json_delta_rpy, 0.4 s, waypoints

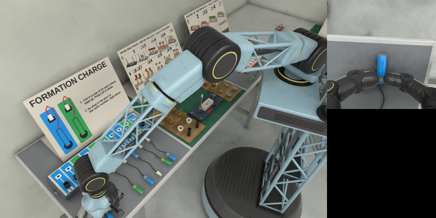R 567 691 18, -1 0 -100, 31 95 0, 6, tips 0 -16 158, 30 111 167, 0 13 160, -30 111 167. Base. Camera 245 956 915, 27 -66 -70, -92 -38 1

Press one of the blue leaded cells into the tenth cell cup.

{"arm": {"position": {"x": -1.0, "y": -0.8, "z": -9.8}, "rotation": {"roll": 0.4, "pitch": 1.1, "yaw": 0.0}, "grip": 0.00, "thumb": {"thumb_x": 0.0, "thumb_y": 3.6, "thumb_z": -1.4}, "index": {"index_x": 0.0, "index_y": -0.3, "index_z": 0.1}, "middle": {"middle_x": 0.0, "middle_y": -5.1, "middle_z": -2.2}, "ring": {"ring_x": 0.0, "ring_y": -0.4, "ring_z": 0.7}}}
